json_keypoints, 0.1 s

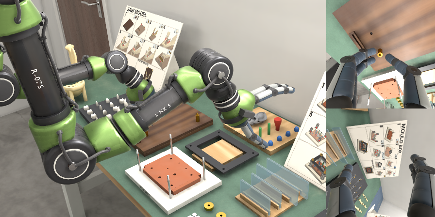R 586 -335 261, 86 -18 -48, 49 -1 87, 126, tips 0 -75 146, 12 74 147, -12 74 147. L 489 139 75, -2 -4 -100, 86 -51 0, 21, tips 0 19 145, 12 -18 147, -12 -19 146. Base. Camera -93 -938 809, 45 74 -49, 82 -57 -10
{"right": {"points": [483.3, -313.6, 318.9, 550.6, -334.2, 197.4, 622.0, -335.2, 324.9], "thumb": [0.0, -74.9, 145.6], "index": [11.5, 73.7, 146.7], "middle": [-11.5, 73.7, 146.7]}, "left": {"points": [491.2, 143.5, 194.5, 506.7, 128.4, 74.7, 471.4, 149.0, 74.6], "thumb": [0.0, 19.4, 145.5], "index": [11.5, -18.4, 147.0], "middle": [-11.5, -18.7, 146.3]}, "base": [0.0, 0.0, 0.000]}

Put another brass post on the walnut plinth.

{"right": {"points": [483.2, -313.2, 319.1, 550.5, -334.0, 197.5, 621.9, -334.9, 325.0], "thumb": [0.0, -74.8, 145.6], "index": [11.5, 73.6, 146.8], "middle": [-11.5, 73.6, 146.8]}, "left": {"points": [508.8, 183.5, 219.0, 524.4, 169.8, 99.1, 488.4, 189.7, 99.1], "thumb": [0.0, 19.5, 145.5], "index": [11.5, -18.5, 147.0], "middle": [-11.5, -19.1, 146.4]}, "base": [-0.1, 0.2, 0.000]}
